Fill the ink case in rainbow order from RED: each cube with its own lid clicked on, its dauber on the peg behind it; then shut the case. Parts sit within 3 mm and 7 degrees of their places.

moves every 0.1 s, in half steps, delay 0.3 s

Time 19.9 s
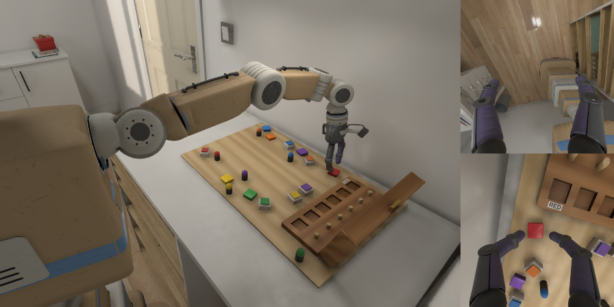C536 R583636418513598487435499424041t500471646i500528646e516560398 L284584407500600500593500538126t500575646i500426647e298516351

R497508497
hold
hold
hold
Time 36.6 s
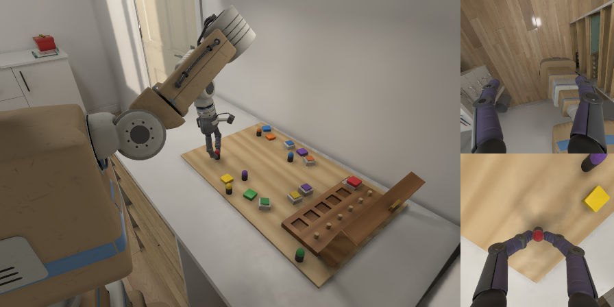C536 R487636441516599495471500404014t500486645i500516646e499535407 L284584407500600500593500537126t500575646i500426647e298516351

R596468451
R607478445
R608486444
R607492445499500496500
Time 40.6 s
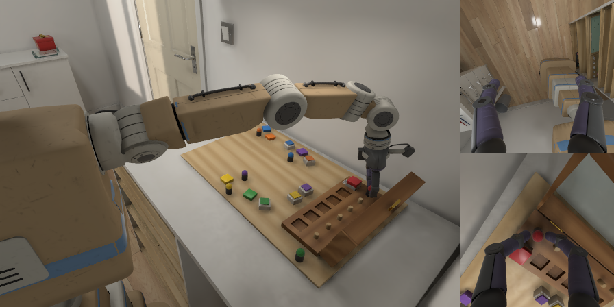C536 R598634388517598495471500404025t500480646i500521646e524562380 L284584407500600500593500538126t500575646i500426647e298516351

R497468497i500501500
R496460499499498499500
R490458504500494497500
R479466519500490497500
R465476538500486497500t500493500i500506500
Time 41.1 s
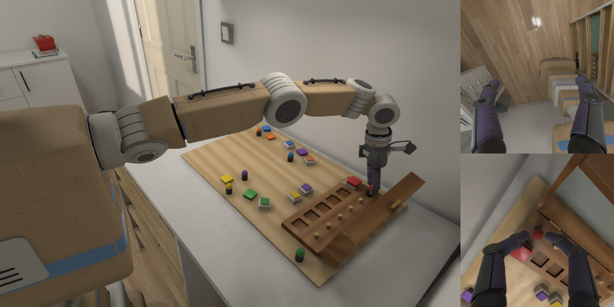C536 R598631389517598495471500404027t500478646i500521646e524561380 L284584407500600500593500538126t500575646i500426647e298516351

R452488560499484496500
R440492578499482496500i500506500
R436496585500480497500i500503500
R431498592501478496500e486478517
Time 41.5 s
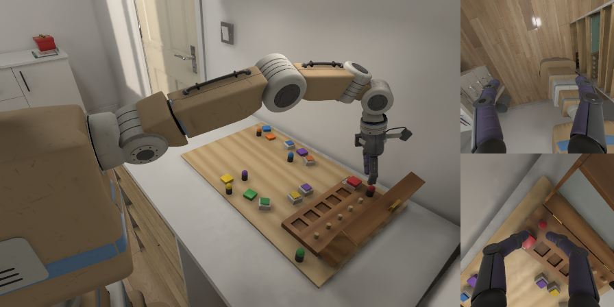C536 R594625393520598496477500403030t500476646i500523646e522551380 L284584407500600500593500538126t500575646i500426647e298516351

R431502595501478496500e485486524
R433500594501480496500e483490534
R431502592500480497500
R430502594503480497500
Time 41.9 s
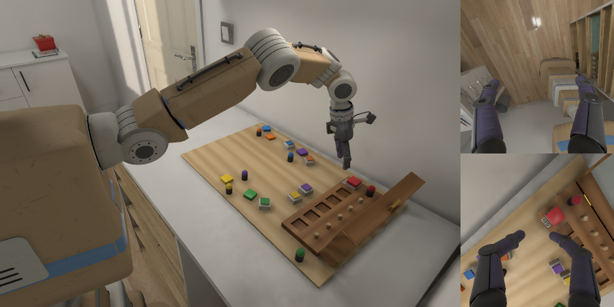C536 R581624412524597497492499400041t500471646i500529646e518541382 L284584407500600500593500538126t500575646i500426647e298516351

R431502592503480497500
R433500591503480497500
R436502588503480497500
R437502587503480497500
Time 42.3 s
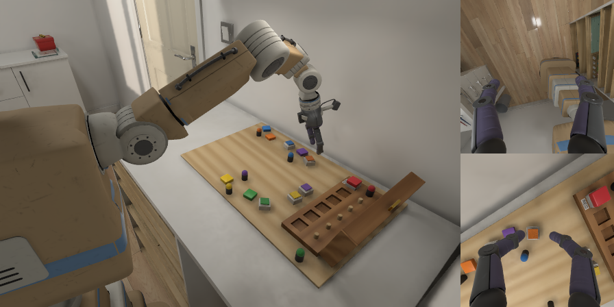C536 R567625433528596501507499400041t500471646i500529646e514539390 L284584407500600500593500538126t500575646i500426647e298516351

R437502587503480497500
R440502581503482497500
R444502577503482497500
R450506565503482497500
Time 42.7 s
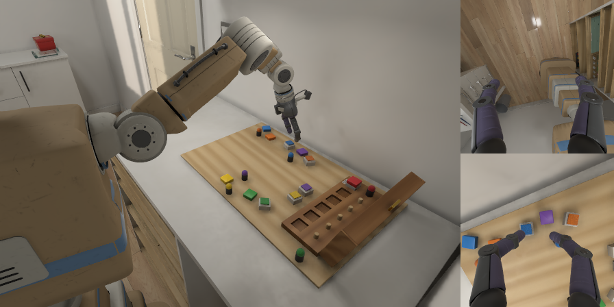C536 R555626451530595505520499402041t500471646i500529646e506539402 L284584407500600500593500538126t500575646i500426647e298516351

R465514544503484497500
R479518524503488497500
R490510510501492499500
hold
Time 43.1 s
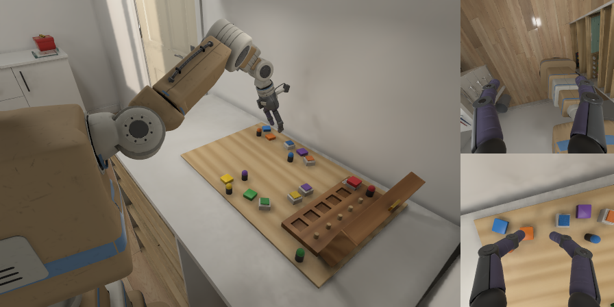C536 R542627469531595510533499406041t500471646i500529646e497542413 L284584407500600500593500537126t500575646i500426647e298516351

hold
hold
hold
hold
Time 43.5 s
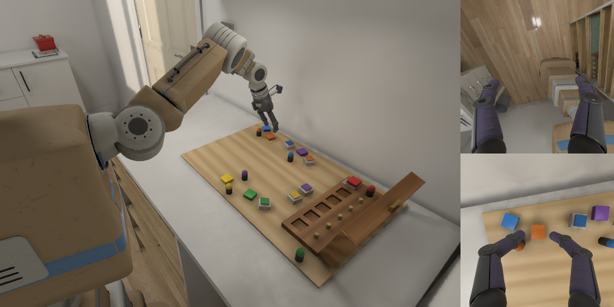C536 R538631474532594513541499409041t500471646i500529646e495544415 L284584407500600500593500538126t500575646i500426647e298516351

hold
R500494494
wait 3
R499514496503500500500
R500532494
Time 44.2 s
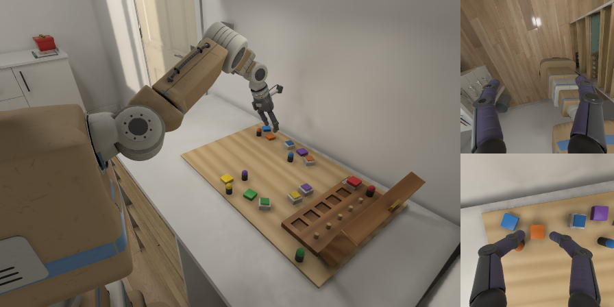C536 R539631474532594513540499409041t500471646i500529646e496543415 L284584407500600500593500538126t500575646i500426647e298516351

R503536494
R500530497t500505500i500495500
R497522497
R499512496t500505500
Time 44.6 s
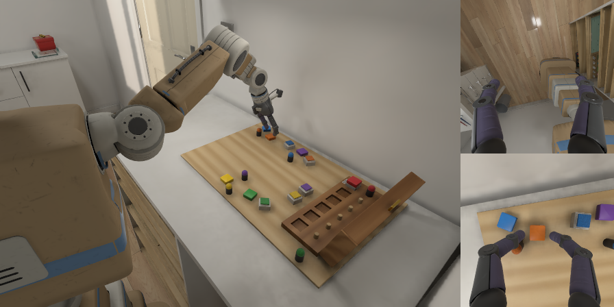C536 R539636474531594514540500408041t500471646i500529646e497545415 L284584407500600500593500538126t500575646i500426647e298516351

R499504496t500505500i500496500
R499498496t500505500i500496500
Rt500505500i500495500
R499494496t500505498i500492498
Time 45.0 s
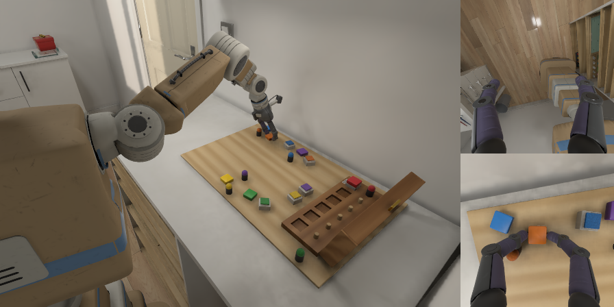C536 R539640474532594514540500409032t500476646i500525646e497548416 L284584407500600500593500537126t500575646i500426647e298516351

R500482494t500510496i500484495
R501466493500502500500t500509496
R505450480500506500500t500506498i500489497
R512444465500508500500
R524454442499512499500
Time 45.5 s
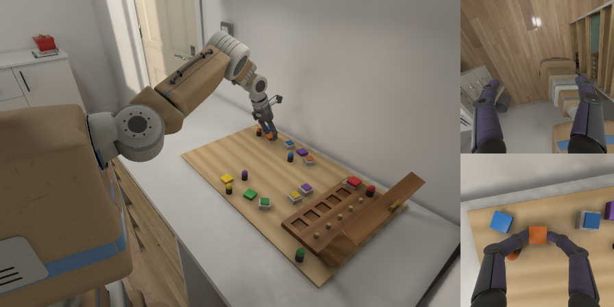C536 R539639474531594514540500409028t500479646i500523647e497548416 L284584407500600500593500538126t500575646i500426647e298516351

R532468422499516499500t500508497i500487495
R537478408499518499500t500510497i500485495
R542486398497518500500t500511496i500482494
R540490399497518500500t500513495i500481493
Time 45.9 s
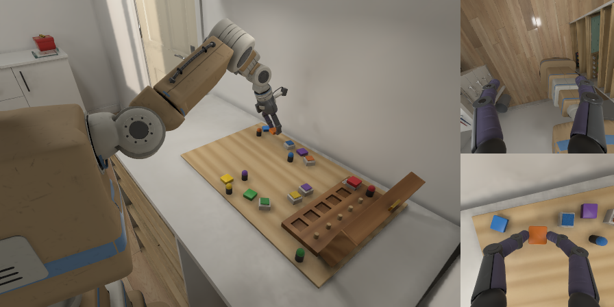C536 R542630467532594512535500406027t500479646i500523647e500540409 L284584407500600500593500537126t500575646i500426647e298516351

R536492409497518500500t500515495i500478492
R532494419499516499500t500513496i500481493
R528498432499514499500t500511496i500483494
R522506455499510499500t500506498i500490497
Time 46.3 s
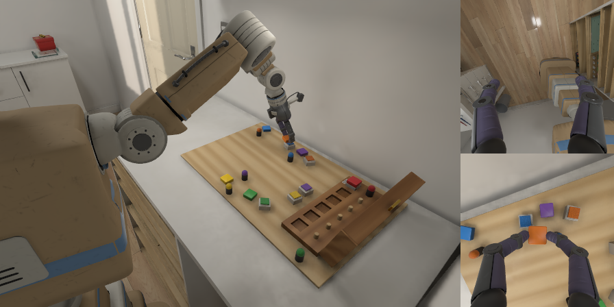C536 R550627449533594508524499403027t500479646i500522646e509535395 L284584407500600500593500538126t500575646i500426647e298516351

R518512476500506500500
R508510489499504501500
R503502494
hold
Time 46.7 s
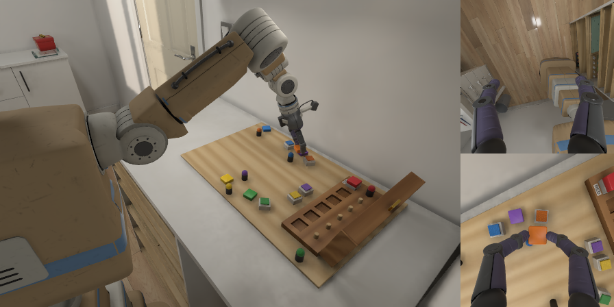C536 R557628433534594503513499401027t500479646i500522646e512534387 L284584407500600500593500538126t500575646i500426647e298516351

hold
hold
hold
hold
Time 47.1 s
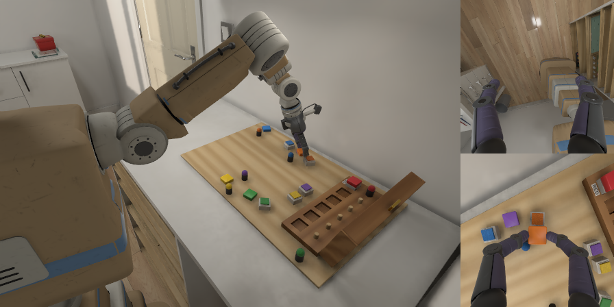C536 R559629432534594502511498401027t500478646i500522646e513535387 L284584407500600500593500538126t500575646i500426647e298516351

R499498499
hold
R497496497
hold
R499496496501500499500
R508498497t500512496i500482494
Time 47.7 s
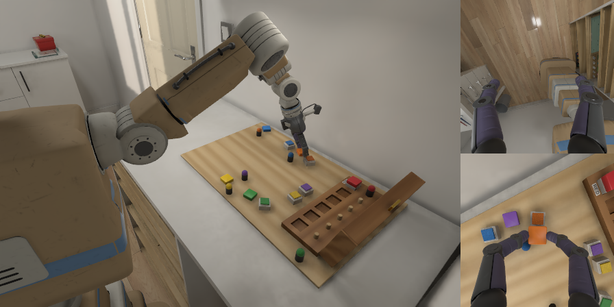C536 R559630432534594502511498401027t500478646i500522646e513535387 L284584407500600500593500538126t500575646i500426647e298516351

R525502500t500520492i500472488
R533506501500502500500t500521491i500469486
R533508501t500522490i500468485
R523508500t500522491
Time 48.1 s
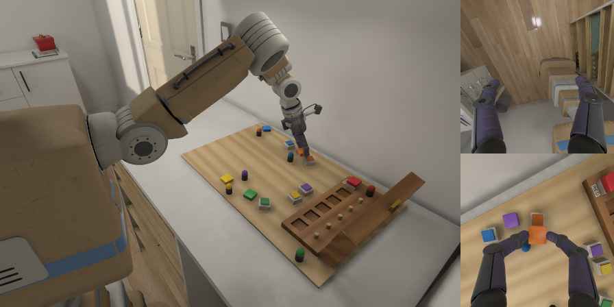C536 R559630432534594502511498401027t500478646i500522646e513535387 L284584407500600500593500538126t500575646i500426647e298516351

R508508497
R500510497500500497500
R497510497
R497510497
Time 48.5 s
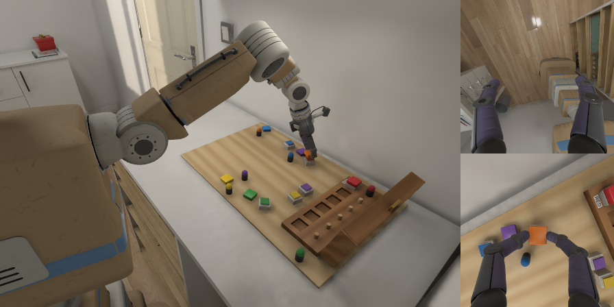C536 R566632432534594502510498400026t500480645i500522646e514540390 L284584407500600500593500538126t500575646i500426647e298516351

R499510496
R500510497
R500508497
R497506497t500523490i500465483
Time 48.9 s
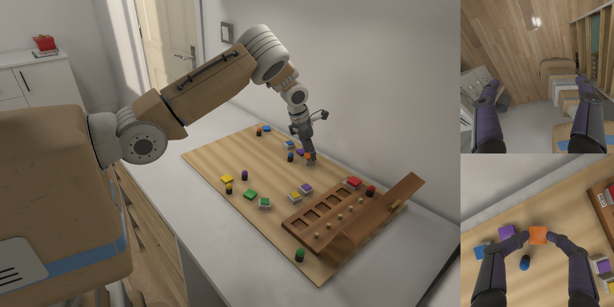C536 R566635432535594502510498400026t500480645i500522646e515541390 L284584407500600500593500538126t500575646i500426647e298516351

R497510497t500528487i500459477
R499514499t500532483i500454471
R500516497t500535480i500450466
R499520496t500539476i500446460
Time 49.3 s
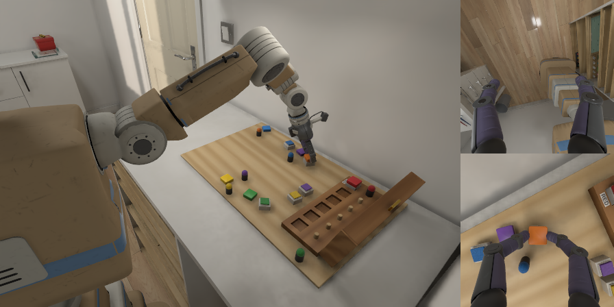C536 R566637432536593502510498400025t500480645i500522646e515542391 L284584407500600500593500538126t500575646i500426647e298516351

R499522496t500541473i500443454
R499522496t500541472
Ri500443455
hold
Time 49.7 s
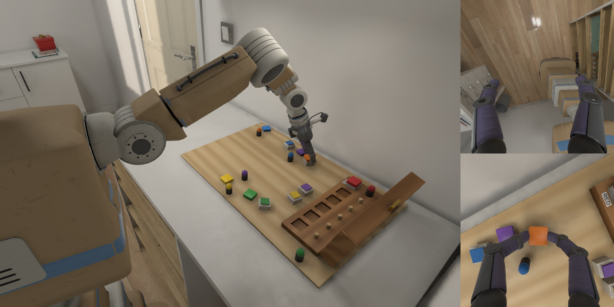C536 R566637433536593502510498400024t500481644i500522645e515543391 L284584407500600500593500538126t500575646i500426647e298516351

hold
R499502496t500536478i500447462
R499482496t500533482i500451469
R500466494500498503500t500530485i500454473
R500450489500494500500t500527487i500458477
R503446469499488496500t500522491i500466484
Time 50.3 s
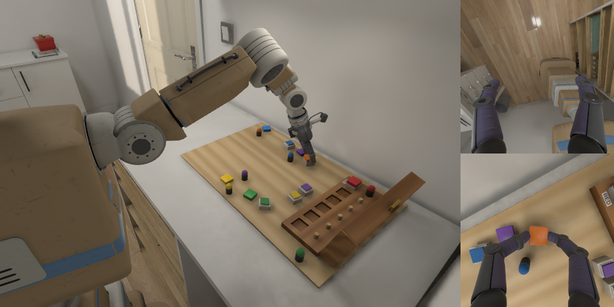C536 R566637433536593502510498400024t500482644i500522645e515543391 L284584407500600500593500538126t500575646i500426647e298516351

R514448446497482494500t500517494i500474490e498460451
R525462418496474493500t500512496i500482494
R533478395496466493500
R537488382494464492500
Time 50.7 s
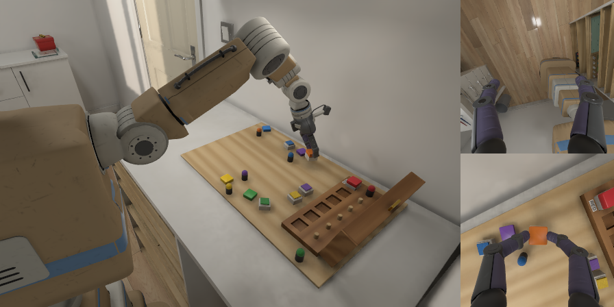C536 R567629430536593503514497401025t500480645i500522646e514536387 L284584407500600500593500538126t500575646i500426647e298516351

R536494381494464492500t500514495i500481493
R529498399497470492500t500513496i500482494
R526502416499474493500i500483494
R518512445497480494500
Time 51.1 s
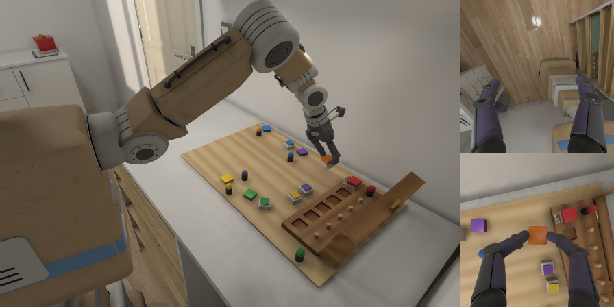C536 R574624410540591509537493407026t500479645i500522646e513528369 L284584407500600500593500538126t500575646i500426647e298516351

R511520469499486496500
R503514486500492497500
hold
hold
